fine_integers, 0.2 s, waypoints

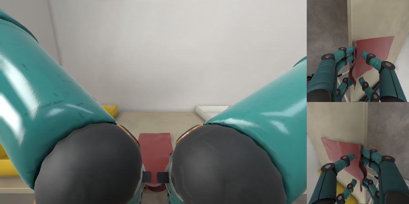R 417 -52 27, 62 0 -79, -79 0 -62, 15, tips 0 -16 145, 12 16 146, -12 16 146. L 418 46 26, 61 0 -79, 79 -1 61, 16, tips 0 17 145, 12 -16 146, -12 -16 146. Base. Head 0 14. Camera 201 0 287, 97 0 -25, 0 -100 0
41745,-5162,2671,-18386,18413,-6340,1515,0,-1642,14521,1151,1614,14609,-1152,1552,14624,41815,4551,2649,18524,18356,6282,1590,0,1711,14526,1152,-1584,14648,-1152,-1594,14649,0,0,0,16,2499

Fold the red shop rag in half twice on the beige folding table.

41727,-5160,2658,-18358,18381,-6373,1559,0,-1681,14498,1152,1596,14613,-1151,1576,14615,41884,4533,2665,18543,18373,6267,1575,0,1749,14539,1152,-1589,14669,-1151,-1530,14608,27,1,0,16,2503
